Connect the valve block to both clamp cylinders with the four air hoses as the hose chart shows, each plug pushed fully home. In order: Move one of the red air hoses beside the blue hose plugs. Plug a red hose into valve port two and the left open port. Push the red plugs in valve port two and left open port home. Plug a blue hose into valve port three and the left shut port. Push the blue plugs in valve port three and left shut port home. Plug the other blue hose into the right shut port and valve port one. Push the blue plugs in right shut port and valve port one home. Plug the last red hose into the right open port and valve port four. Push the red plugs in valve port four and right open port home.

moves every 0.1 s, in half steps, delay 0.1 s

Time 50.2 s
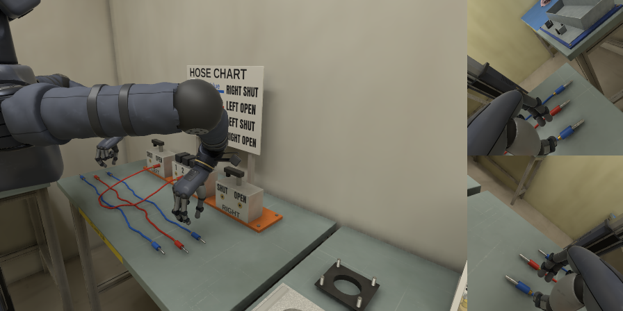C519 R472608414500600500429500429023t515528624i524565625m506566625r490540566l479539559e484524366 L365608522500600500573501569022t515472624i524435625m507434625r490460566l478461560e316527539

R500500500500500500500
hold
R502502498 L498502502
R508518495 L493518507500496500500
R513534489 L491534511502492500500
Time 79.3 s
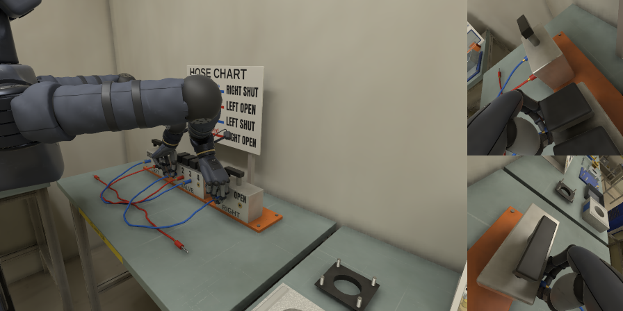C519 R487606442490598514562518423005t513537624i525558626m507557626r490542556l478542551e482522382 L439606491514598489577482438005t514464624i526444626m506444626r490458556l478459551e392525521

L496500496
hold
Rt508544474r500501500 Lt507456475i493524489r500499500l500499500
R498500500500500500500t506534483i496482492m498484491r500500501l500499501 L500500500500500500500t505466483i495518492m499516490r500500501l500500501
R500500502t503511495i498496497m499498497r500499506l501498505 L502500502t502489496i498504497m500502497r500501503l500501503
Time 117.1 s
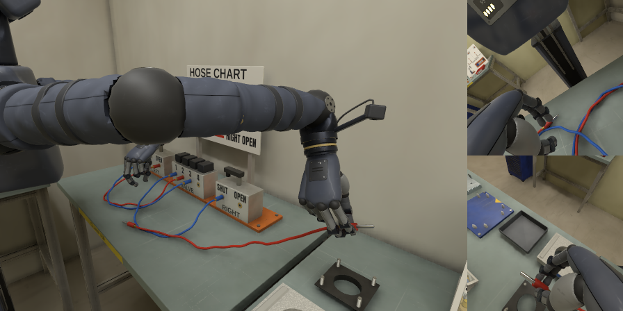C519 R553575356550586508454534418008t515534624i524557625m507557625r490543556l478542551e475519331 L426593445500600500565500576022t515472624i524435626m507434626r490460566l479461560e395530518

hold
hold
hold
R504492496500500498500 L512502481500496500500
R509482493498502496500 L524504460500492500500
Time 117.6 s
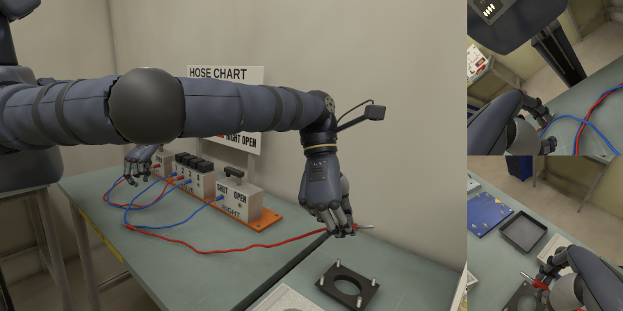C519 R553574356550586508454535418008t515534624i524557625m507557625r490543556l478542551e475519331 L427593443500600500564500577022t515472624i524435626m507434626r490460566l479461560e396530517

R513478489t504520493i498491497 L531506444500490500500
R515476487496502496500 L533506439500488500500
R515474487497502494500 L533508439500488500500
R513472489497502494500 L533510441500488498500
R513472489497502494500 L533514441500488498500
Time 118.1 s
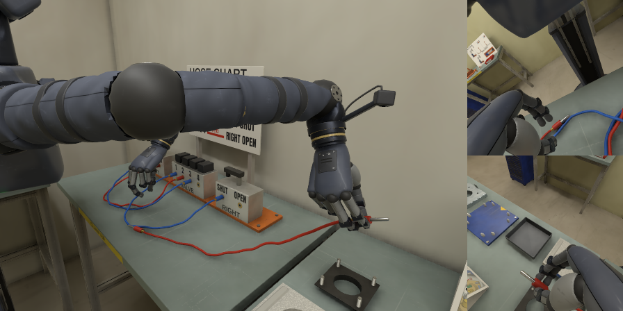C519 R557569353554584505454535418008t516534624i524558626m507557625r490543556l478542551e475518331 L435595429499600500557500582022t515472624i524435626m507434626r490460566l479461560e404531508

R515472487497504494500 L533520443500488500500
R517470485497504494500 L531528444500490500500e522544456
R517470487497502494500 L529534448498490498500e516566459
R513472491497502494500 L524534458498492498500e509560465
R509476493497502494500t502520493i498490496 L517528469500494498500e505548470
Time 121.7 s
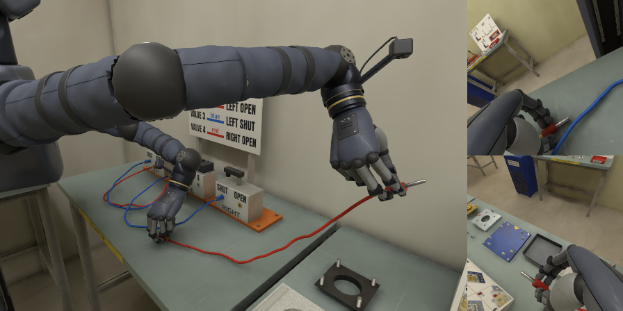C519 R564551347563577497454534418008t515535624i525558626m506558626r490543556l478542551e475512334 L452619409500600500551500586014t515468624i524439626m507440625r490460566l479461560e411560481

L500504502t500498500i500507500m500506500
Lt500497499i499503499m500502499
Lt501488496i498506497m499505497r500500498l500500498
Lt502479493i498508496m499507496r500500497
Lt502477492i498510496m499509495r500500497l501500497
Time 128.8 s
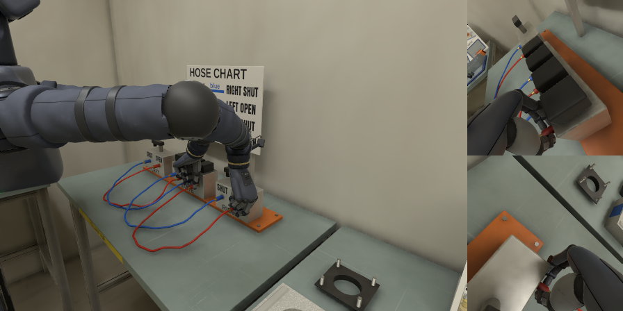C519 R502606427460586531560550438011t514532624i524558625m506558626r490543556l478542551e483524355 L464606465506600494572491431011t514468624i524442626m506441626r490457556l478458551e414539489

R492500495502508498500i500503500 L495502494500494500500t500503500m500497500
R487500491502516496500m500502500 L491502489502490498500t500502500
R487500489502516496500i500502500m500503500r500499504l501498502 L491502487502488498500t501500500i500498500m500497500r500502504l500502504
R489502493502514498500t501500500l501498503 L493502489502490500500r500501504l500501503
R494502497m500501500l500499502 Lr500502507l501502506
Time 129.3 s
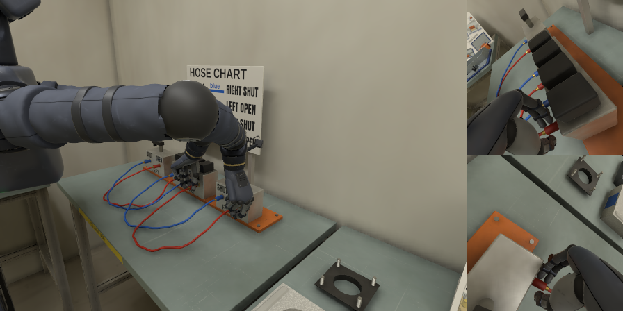C519 R500606425466587536555550433018t514530624i524562625m506563626r490542558l478541552e483524353 L462606463507600496577491436018t515470624i524438626m507437626r490458558l478460553e414540489

Ri500501500r500497504l500499505
Rr500498504 L500500500r500500503l500500503
Lr500500502l500500502
Rr500500502l500500502 Lr500500502
Rr500500502
Rt500505500i500496500m500494500r500500503l501500502 Lt500495500i500506500m500506500r500500502l501500501
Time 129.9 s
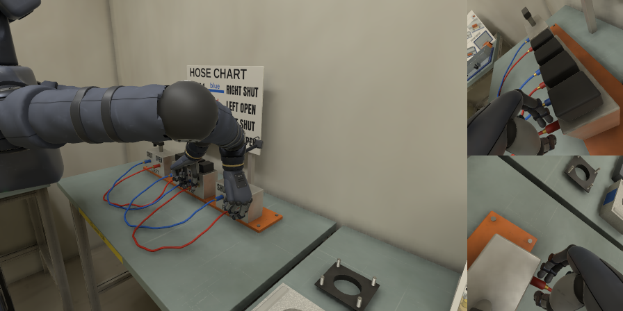C519 R500606425466586537553550432019t515530624i524563625m506563626r490540564l478539558e482524352 L462606462507600496577492437018t515469624i524437626m507436626r490459564l478461558e414540488

hold
Rt500505500i500496500m500494499 Li500506500m500506500
Rt500505500i500495500m500494499 Lt500501500i500501499m500506499
Rt501508498i499497499m500495498r500501499l500500499 Lt500499499i499503499m500502499
R502498502t503526489i497488495m499487493r500500498l500500498 L502500502t502481493i498511496m499509495r500500498l500500499
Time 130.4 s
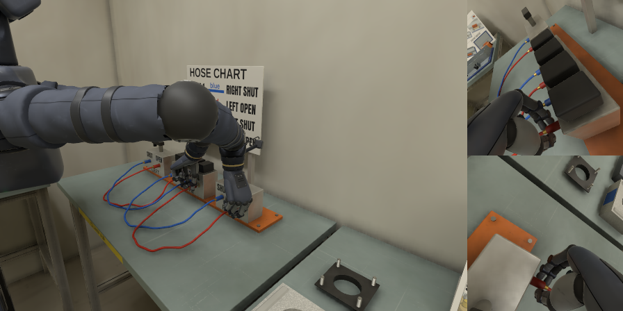C519 R500606425466586537553550432010t515534625i524559626m506558626r490540566l479539560e482524352 L462606462507600496577492437010t515467625i524441626m507442626r490459566l479461559e414540488

R504498504t506541478i496479491m498479488r500500497l500500497 L504500504t504465484i496519493m498516491r500500497l500500497
R507496509t507545473i496477489m498476486r500500497 L507498509t507455474i495525488m498522487l501500497
R511496511r500500497l501500497 L511498513r500500497
R515494515i492479490r500500497 L513500515r500500497l501499498
R517496517i495477489r500500497l501501498 L516500519500498498500t508457475l500500498
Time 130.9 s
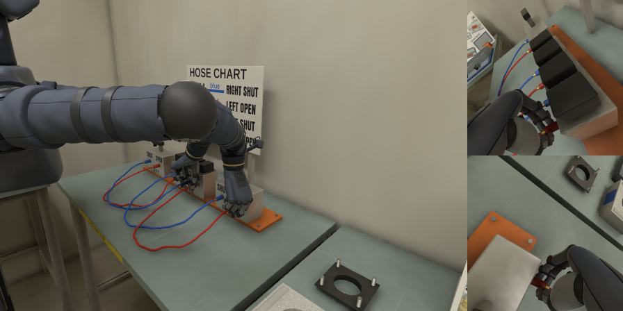C519 R500606426466586537553550432005t513537624i524558625m506557625r491540563l479539557e483524353 L463606463507600496577492437006t514464624i523443626m505444625r490460563l479461557e414540488

R520496520r500500497l500500498 L518500522i495525488m499522487r500500497l500500498
R524496522 L520500524l500500498
R526496526r499501497l500500498 L524500526
R528494528 L524502528t509457474m499523486r500499497l500499498
R528494528e501488514 L523502530
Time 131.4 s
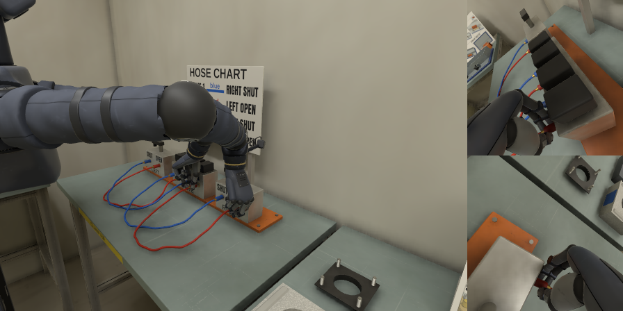C519 R501606426465587536553550431005t511537624i524558625m505557626r491540559l479540553e483524356 L464606464506600495577492437005t512463623i525442626m505443626r490460559l479460553e414540487

R526494526m499475485r500501499l500501499e501490512 L520502524
L515500517m498524486r500499499l500499499
R517494515 L515500515
Ri495476489r500501499l500501499
Li493526487r500499499
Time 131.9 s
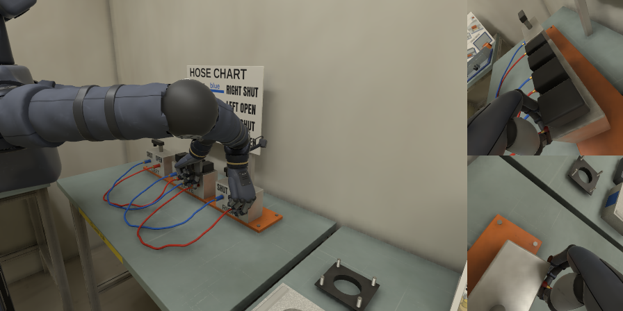C519 R502606428465587536553550431005t512538624i524558625m506557626r490541557l478541552e483524357 L465606465506600495577492437005t512463623i525442626m506443626r490458557l478459551e414540487

R515496513 L511500513
R507498507 L505500506
R502500500 L502502502
R496500496 L496502496
R494498495 L495500494
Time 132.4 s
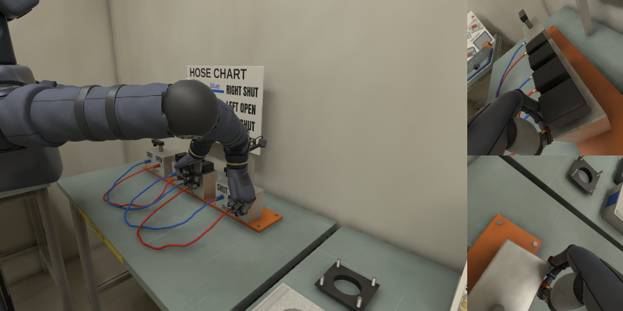C519 R502606428466587537553550432005t512537624i524558626m506557626r490542556l478542551e483523356 L465606465507600495578492438005t513463624i525443626m507443626r490457556l478459551e414540487

R496498496t508541476i496477489m498477486r499501499 L494500495
R496498496t508542475m498476486
Rt509544473i496476488m498475485r500501500 L497500494
R497500494i498475488 L497500494500502500500
R497500494
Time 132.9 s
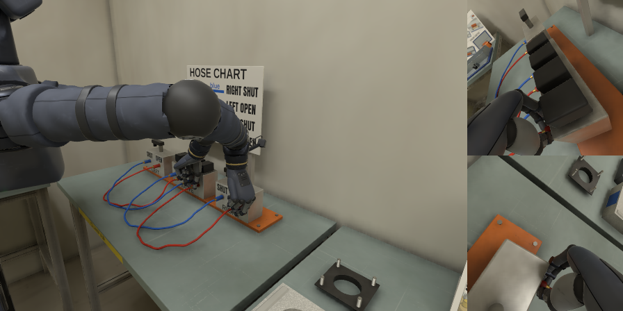C519 R502606428466586538553550432005t513537624i522558626m506557626r490543555l478542551e483523354 L465606465508600496578492438005t513463624i526443626m507443626r490457556l478459551e414540488

R498500498t507540477i497478490m498478487r500500501 L496500496t507460478i493523490m497521488
R500500502500500500500t504522490i499489495m499490493r500498503l500499501 L500500500500500500500t504477490i496511495m498510494r500501502l500500502
R502498504t502500499i501502499m500504498r500498505l500499504 L500500502500498500500t502500499i498498498m499496498r500502507l501503505
R502498502t502491501i503507500m500508500r500498508l501498505 L500498500t502508500i499492499m500491499r500502509l500502505
R502496500t502490501i502507500m500508500 Lt502509501i500492500m500491500l500501503
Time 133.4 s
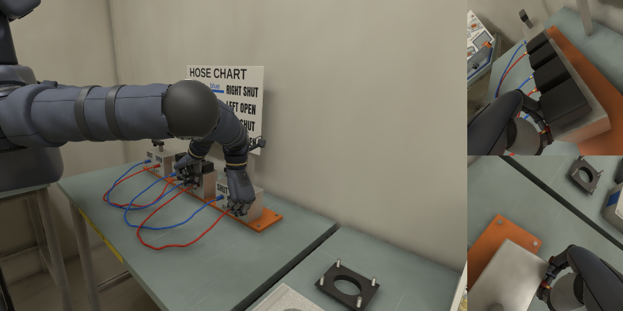C519 R502606428466586538553550432007t513537623i522560625m506558625r490541559l478541552e483523355 L465606465508600496578491438007t513464624i525441626m506442625r490459559l478460553e414540488

R502494498t502490501m500506500r500500504l500500502 L500496502t501509501i499493500m500494501r500500504l500500502
R503488494t500497500i501501500m500502500r500500502l500500502 L498486500t500503501i499498500m500499501l501500502
R505474486 L494468497
R506458474498500498500t500502500l500500502 L486452495t500498500i500501500m500501500l501500502
R503448462492500495500t500501500 L477440488500500502500i500501500
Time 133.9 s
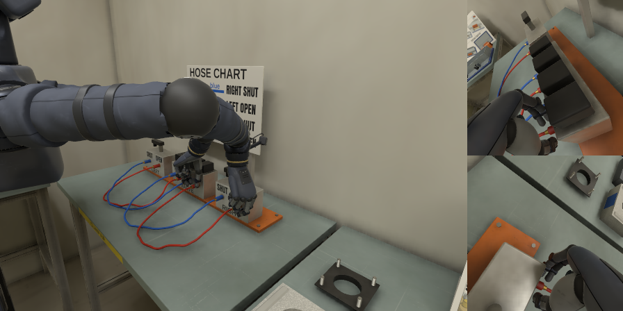C519 R503603427467586538553550432024t515527624i524566625m506566625r490540566l478540557e482522353 L464603465508600496578491438024t515473625i524434625m507434626r490460566l479461558e414538489

R498444454489500491500 L461436489502500504500l500500501e492458525
R494446451485502487500e487466469 L438438499502498504500e482446543
R492454455483504486500l501499501 L420448515502496504500e469446560
R493466465483506488500 L411462532502494504500e456436568
R494480471483506488500 L404474542502494504500e450422562
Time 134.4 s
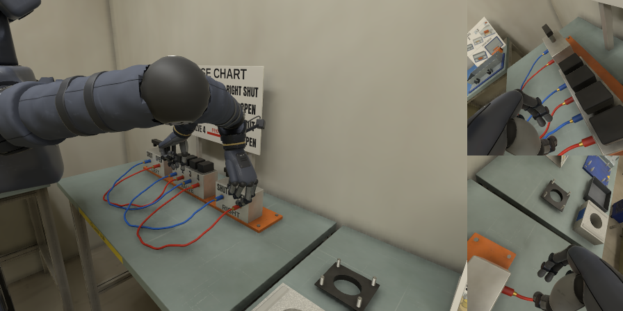C519 R503589414476593529556538426023t515528624i524565625m506566625r490540566l478540559e479514345 L451587464506600498579494439022t515472624i524435625m507435625r490460566l479461559e410526499

R496484474485506489500 L404478546500494504500e443414555
R498484476487506489500 L408480544500494504500e442418543
R496486478487506489500 L416480541501494506500e445436537
R496486480489504491500 L422482537501494506500e447444530
R498488480489504491500 L425486536500494504500e445454531
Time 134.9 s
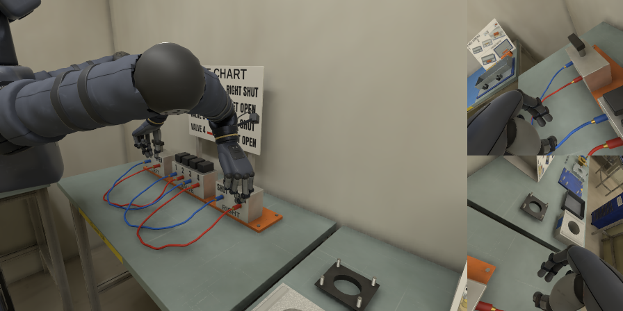C519 R502585406487598517555521419023t515528624i524565625m506566625r490540566l479539559e478511344 L426580476504600499582496443022t515472624i524435625m507435625r490460566l479461559e395505513

R498490480489504491500 L427486534500494504500
R498490482489504493500 L429484534
R498488482489504493500 L429484534500496504500
R496488482489504491500 L429484534502494504500
R495490484489504493500 L437486531
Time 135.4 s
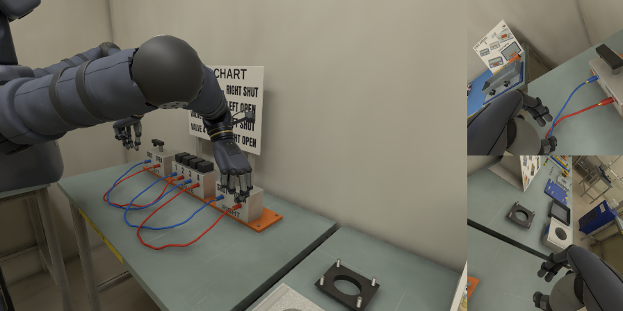C519 R502582401495600507553508416023t515528624i524565625m506566625r490540566l479539559e478509344 L406576485502600499584498446022t515472624i524435625m507435625r490460566l479461559e379497523

R499492486490504495500 L450490524500498502500
R501494492 L467494515500498502500
R500498496498500498500 L485496507
hold
hold
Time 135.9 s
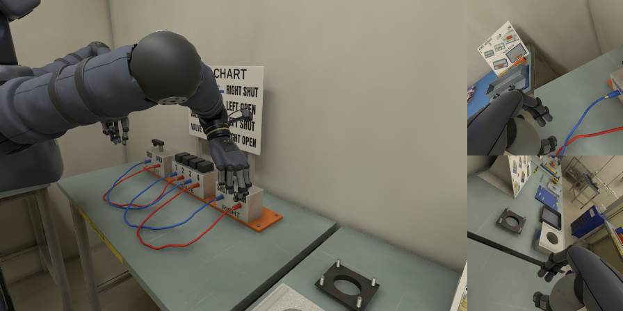C519 R502580397500600500551500414023t515528624i524565625m506566625r490540566l479539559e478508344 L394574491500600500586500449022t515472624i524435625m507435625r490460566l479461559e367497528

hold
hold
hold
hold
hold
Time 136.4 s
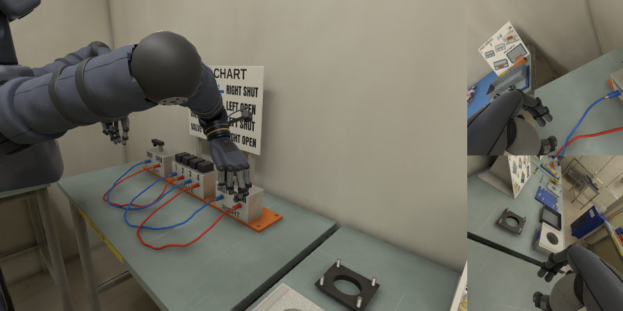C519 R502580397500600500551500414023t515528624i524565625m506566625r490540566l479539559e478508344 L394574491500600500586500449022t515472624i524435625m507435625r490460566l479461559e367497528

hold
hold
hold
hold
hold
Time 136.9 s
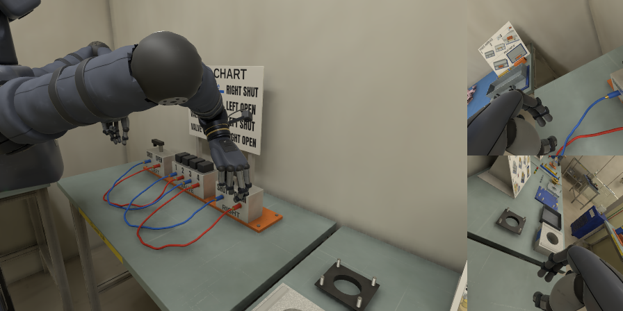C519 R502580397500600500551500414023t515528624i524565625m506566625r490540566l479539559e478508344 L394574491500600500586500449022t515472624i524435625m507435625r490460566l479461559e367497528

hold
hold
hold
hold
hold
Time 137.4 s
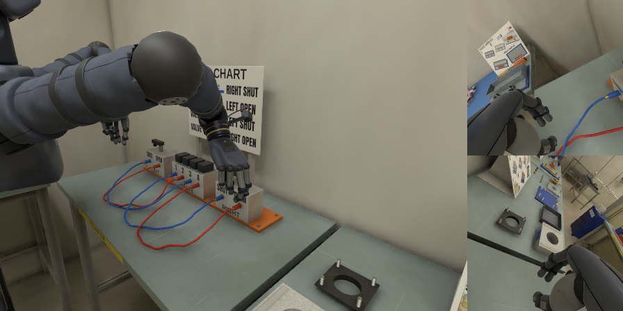C519 R502580397500600500551500414023t515528624i524565625m506566625r490540566l479539559e478508344 L394574491500600500586500449022t515472624i524435625m507435625r490460566l479461559e367497528

done
